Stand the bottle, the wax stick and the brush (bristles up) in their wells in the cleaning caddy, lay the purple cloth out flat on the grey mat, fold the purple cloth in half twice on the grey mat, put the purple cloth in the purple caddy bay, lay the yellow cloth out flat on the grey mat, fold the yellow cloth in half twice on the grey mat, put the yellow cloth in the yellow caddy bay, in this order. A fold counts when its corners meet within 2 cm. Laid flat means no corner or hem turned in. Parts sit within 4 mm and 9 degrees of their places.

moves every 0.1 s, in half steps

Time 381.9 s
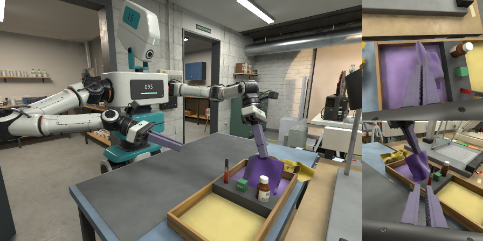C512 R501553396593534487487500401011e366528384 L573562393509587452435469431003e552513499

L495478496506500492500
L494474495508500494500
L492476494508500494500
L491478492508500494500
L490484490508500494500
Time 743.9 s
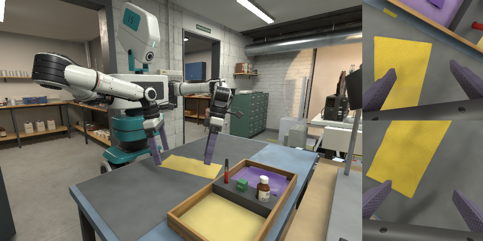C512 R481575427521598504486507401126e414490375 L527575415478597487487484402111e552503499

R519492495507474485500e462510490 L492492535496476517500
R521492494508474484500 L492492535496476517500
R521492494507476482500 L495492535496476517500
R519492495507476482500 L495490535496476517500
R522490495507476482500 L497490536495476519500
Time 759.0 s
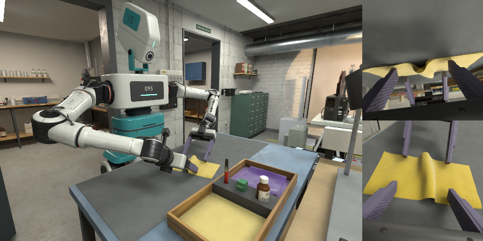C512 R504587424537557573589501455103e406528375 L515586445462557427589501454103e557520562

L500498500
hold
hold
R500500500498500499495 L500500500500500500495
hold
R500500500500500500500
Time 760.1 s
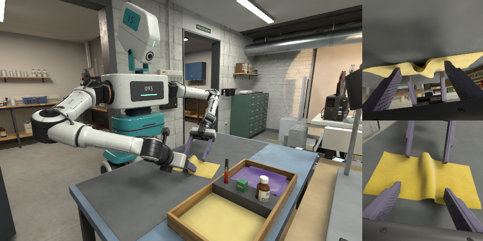C512 R504586425537558573589500455088e406528375 L515586445462557427589501454089e557520562

R500500500500500500495 L500500500500500500495
hold
R500500500500500500495 L500500500500500500495
hold
R500500500500500500495 L500500500500500500495
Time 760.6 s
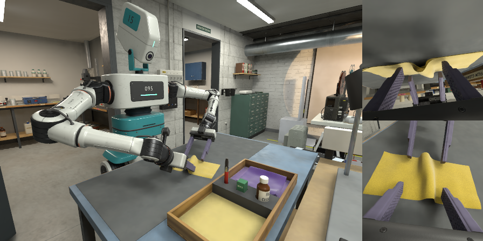C512 R504586425537558573589500455078e406528375 L515586445462557427589501454079e557520562

hold
R500500500500500500495 L500500500500500500495
hold
R500500500500500500495 L500500500500500500495
hold
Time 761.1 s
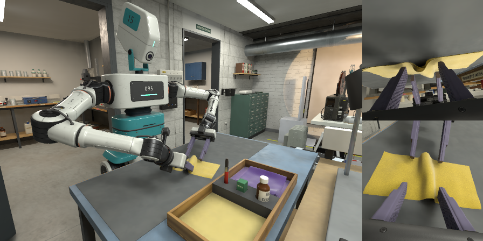C512 R504586425537558573589500455063e406528375 L515586445462557427589501454064e557520562

R500500500500500500495 L500500500500500500495
hold
R500502500
R500504500 L500504500
R500508500 L502508501
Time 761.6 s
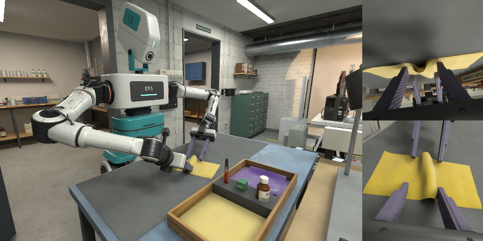C512 R504587425537558573589500455058e406528375 L515586445462557427589501454059e557520562

R500508500 L500508500
R500506500500500500503 L501506498500500500497
R500506500500500500497
hold
hold
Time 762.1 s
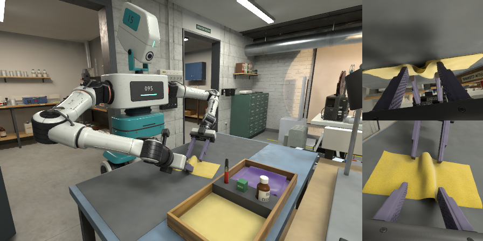C512 R504587425537557573589500455056e406529375 L515587445462557427589501454056e557521562

hold
hold
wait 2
R498506499499500502495 L499506502501500498495
hold
R500506500498500499495 L500506500502500501495
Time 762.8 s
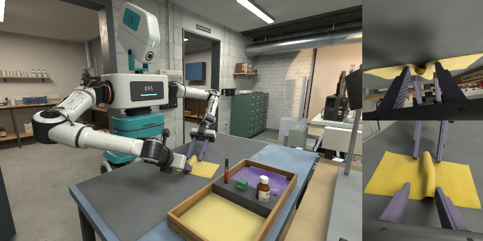C512 R504587425537557573589500455051e406529375 L515587445462557427589500454051e557521562

hold
R498506499499500502500
hold
R500506500
hold
R500506500500500500504 L502506501501500498504
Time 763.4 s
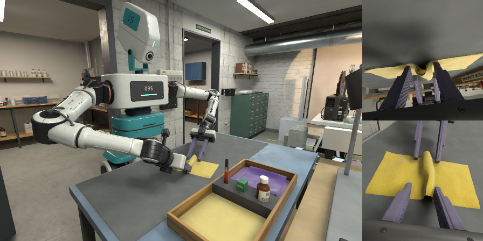C512 R504587425537557573589500455046e406529375 L515587445462556427589501454046e557521562

hold
hold
hold
hold
R498506499499500502496 L500506500503500500496
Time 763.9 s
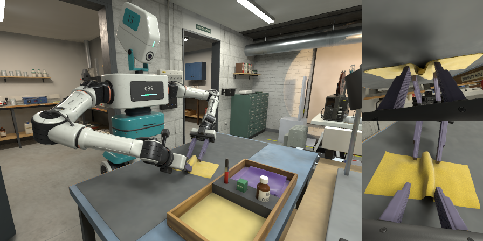C512 R504587425537557573589500455050e406529375 L515587445462557427589501454050e557521562

hold
hold
R498506499497500500505 L500506503500500500495
R500506500497500500505
R500506500499500502505 L502506501503500500495
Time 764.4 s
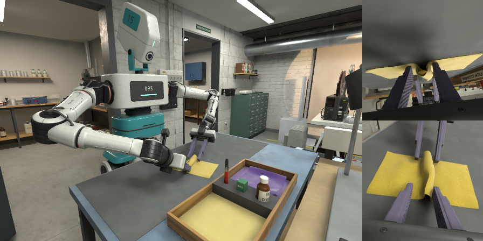C512 R504587425537557573589500455041e406529375 L515587445462556427589500454041e557521562

R500506500500500500505
R498506499500500500505
R498506499499500502514
hold
hold
hold
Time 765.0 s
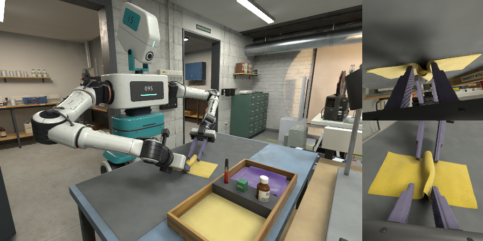C512 R504587425537557573589500455035e406529375 L515587445462557427589501454036e557521562

hold
R501506498500500500495
hold
hold
R498506499497500500500
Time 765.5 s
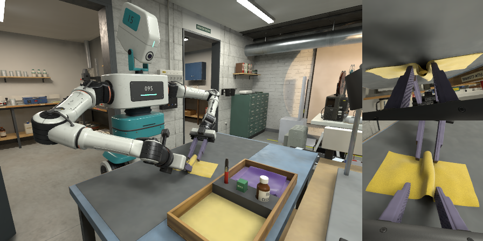C512 R504587425537556574589500455050e406529375 L515587445462557427589501454036e557521562

hold
R500506500499500502495
hold
R501506498499500502495
hold
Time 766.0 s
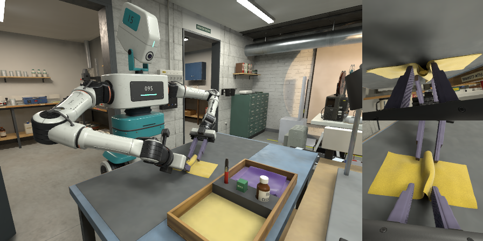C512 R504587425537557573589500455035e406529375 L515587445462557427589501454036e557521562

hold
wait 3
R498506499498500499504
hold
R498506499499500502500
hold
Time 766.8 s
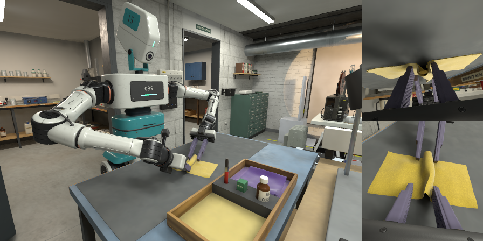C512 R504587425537557573589500455039e406529375 L515587445462557427589501454036e557521562

R500506500499500502496
hold
R498506499500500500496
hold
hold
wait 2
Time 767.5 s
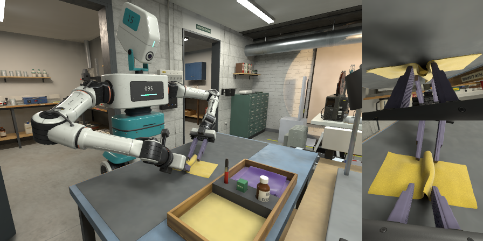C512 R504587425537557573589500455035e406529375 L515587445462557427589501454036e557521562

R501506498499500502504
hold
R498506499497500500496
hold
R500506500499500502496
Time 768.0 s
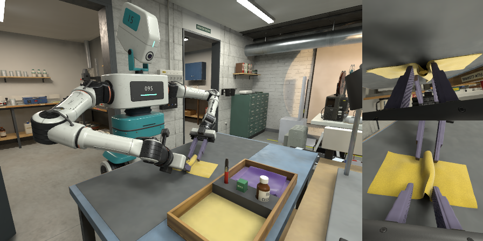C512 R504587425538557573589500455039e406529375 L515587445462557427589501454036e557521562

hold
hold
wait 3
R500506497500500500504
hold
R498506499499500502495
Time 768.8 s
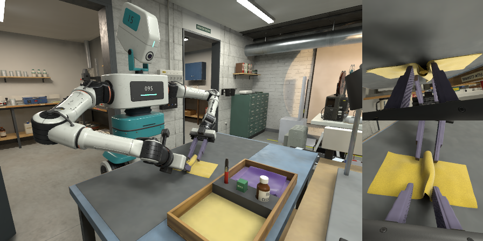C512 R504587425537557573589500455039e406529375 L515587445462557427589501454036e557521562

hold
hold
hold
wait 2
R498506499497500500495 L500506500500500500495
hold
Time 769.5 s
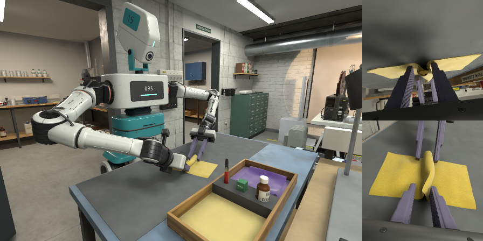C512 R504587425537557573589500455029e406529375 L515587445462557427589501454036e557521562

R501506498500500500495
hold
L502506501503500500495
hold
L502506501503502500495
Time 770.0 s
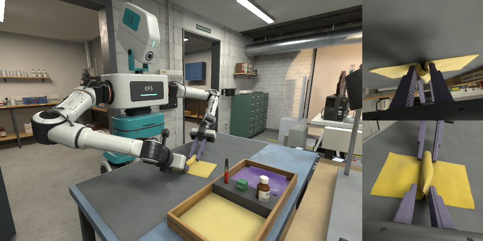C512 R504587425537557573589500455024e406529375 L515587445462557427589501454027e557521562

hold
hold
hold
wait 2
L499506502500500500505
hold
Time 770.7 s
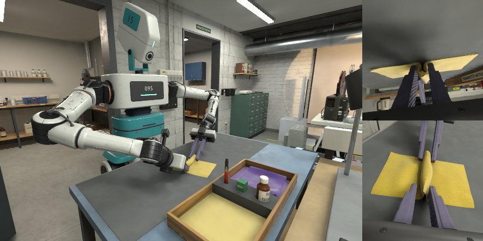C512 R504587425537557573589500455024e406529375 L515587445462556427589500454022e557521562

hold
L502506501503500500500
L502506501503500500495
hold
hold
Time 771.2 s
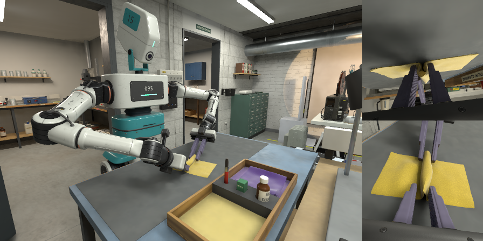C512 R504587425537557573589500455024e406529375 L515587445462557427589500454022e557521562

hold
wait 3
L499506502502500501505
hold
hold
L502506501501500498497
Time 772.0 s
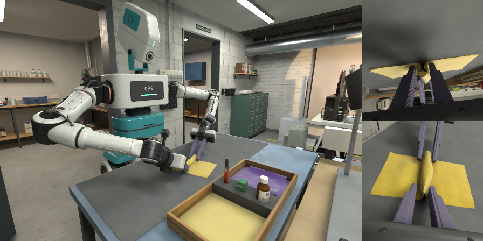C512 R504587425537557573589500455024e406529375 L515587445462556427589501454027e557521562

hold
L499506502503500500495
hold
hold
L502506501
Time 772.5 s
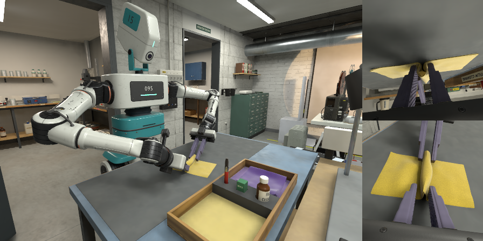C512 R504587425537557573589500455024e406529375 L515587445462557427589500454022e557521562

hold
hold
L502506501500500500505
hold
hold
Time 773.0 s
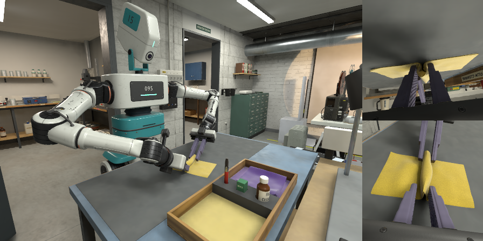C512 R504587425537557573589500455024e406529375 L515587445462556427589500454022e557521562

L502506501503500500500
hold
L499506502503500500495
hold
hold
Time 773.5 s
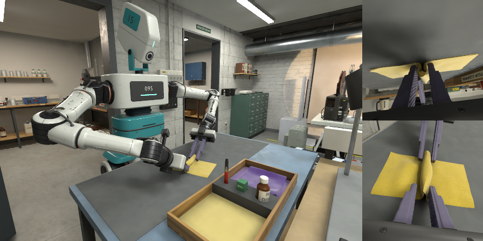C512 R504587425537557573589500455024e406529375 L515587445462557427589501454022e557521562

hold
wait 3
L502506501500500500505
hold
hold
L500506500503500500495
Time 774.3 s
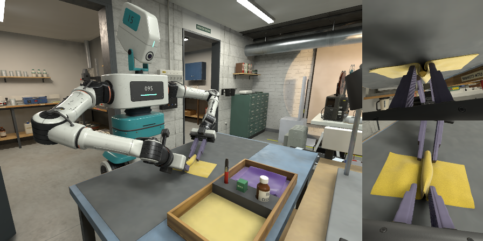C512 R504587425537557573589500455024e406529375 L515587445462556427589500454027e557521562

hold
hold
hold
hold
hold
R498500499 L500500503
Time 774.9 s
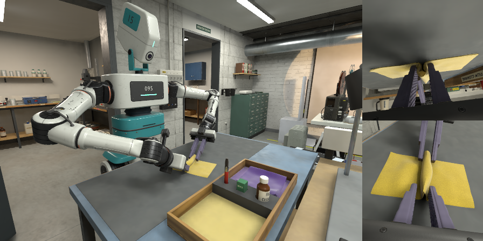C512 R504587425537557573589500455024e406529375 L515587445462557427589500454022e557521562

R498496499 L500494503
R500494500 L500494500500500500505
hold
hold
L502500501500500500497
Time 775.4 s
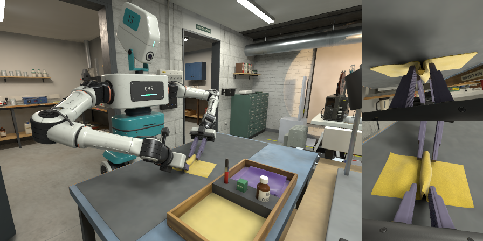C512 R504586425537557573589500455024e406529375 L515586445462557427589501454027e557520562

hold
L500500500
L498500499500500500507
hold
L500500500
hold
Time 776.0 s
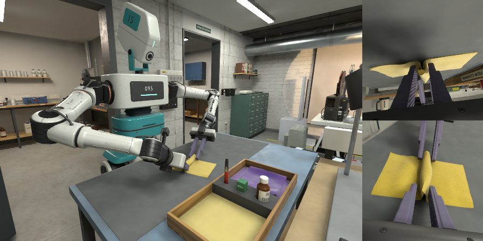C512 R504586425537557573589500455024e406529375 L515586445462557427589501454024e557520562

R500500500500500500517 L500500500500500500517
hold
hold
hold
R500502500 L500502500
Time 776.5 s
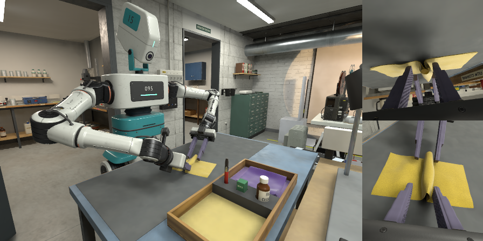C512 R504586425537557573589500455041e406529375 L515586445462557427589501454041e557520562

R501506498 L500506500
R501508498 L500508500
R500506500 L502508501
R499506502 L502506501
hold
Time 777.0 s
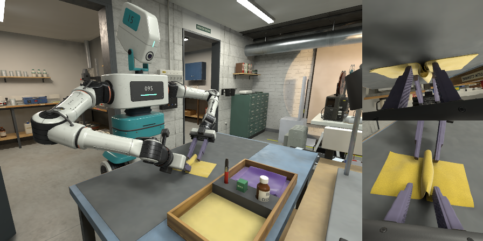C512 R504587424538557573589500455041e406529375 L515587445462556427589500454041e557521562

R500506500
hold
L502506501503500500500
hold
hold
R500506500499500502495 L502506501501500498495
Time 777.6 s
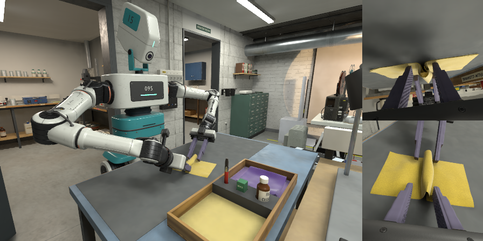C512 R504587424538557573589500455041e406529375 L515587445462557427589501454041e557521562

hold
L502506501502500501500
R500506500499500502495
L502506501501500498495
R499506502500500500495
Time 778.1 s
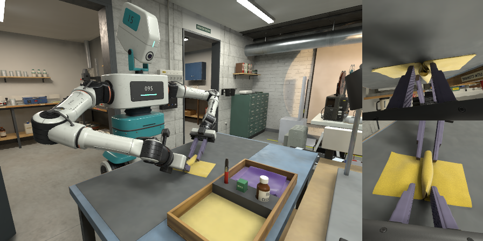C512 R504587424537557573589500454031e406529375 L516587445462556427589501454032e557521562

L500506500502500501495
R498506499499498502495
L502506501503500500495
hold
L499506502
